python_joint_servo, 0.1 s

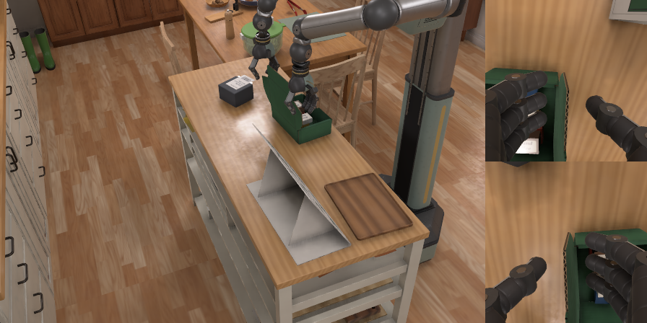R joints 105 24 -125 86 -62 14 -32, 594 -176 199, 2 -1 -100, -100 -7 -2, 38, tips 0 -29 145, 23 27 147, 0 27 147, -23 27 147. L joints 101 21 -117 88 -68 10 -19, 571 128 201, 1 2 -100, 100 8 1, 38, tips 0 29 145, 23 -27 147, 0 -27 146, -23 -26 147. Torso joints 924. Base. Camera 1268 1581 1259, -23 -74 -63, -93 35 -7
right.servo_j([1.834, 0.411, -2.182, 1.502, -1.086, 0.247, -0.560])
right.gripper.move(0.038)
right.move_thumb(0.000, -0.029, 0.145)
right.move_index(0.023, 0.027, 0.147)
right.move_middle(0.000, 0.027, 0.147)
right.move_ring(-0.023, 0.027, 0.147)
left.servo_j([1.769, 0.370, -2.040, 1.539, -1.188, 0.178, -0.331])
left.gripper.move(0.038)
left.move_thumb(0.000, 0.029, 0.145)
left.move_index(0.023, -0.027, 0.147)
left.move_middle(0.000, -0.027, 0.146)
left.move_ring(-0.023, -0.026, 0.147)
torso.move(0.924)
base.move(0.000, 0.000, 0.000)

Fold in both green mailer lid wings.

right.servo_j([1.815, 0.410, -2.185, 1.499, -1.073, 0.232, -0.559])
right.gripper.move(0.029)
right.move_thumb(0.000, -0.024, 0.145)
right.move_index(0.023, 0.022, 0.147)
right.move_middle(0.000, 0.022, 0.147)
right.move_ring(-0.023, 0.022, 0.147)
left.servo_j([1.749, 0.368, -2.045, 1.538, -1.173, 0.159, -0.329])
left.gripper.move(0.030)
left.move_thumb(0.000, 0.024, 0.145)
left.move_index(0.023, -0.022, 0.147)
left.move_middle(0.000, -0.022, 0.146)
left.move_ring(-0.023, -0.022, 0.147)
